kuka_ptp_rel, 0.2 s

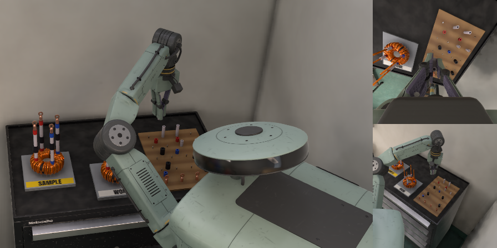R joints -2 123 75 74 -120 -111 -62, 600 -346 174, 1 -1 -100, -34 -94 0, 6. Torso joints 618. Base. Camera -288 1022 1244, 41 -72 -56, -83 -56 10

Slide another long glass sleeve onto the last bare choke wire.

PTP_REL {A1 -5.97, A2 0.34, A3 -4.14, A4 2.10, A5 -0.89, A6 -2.37, A7 1.67}
GRIP(0.0)
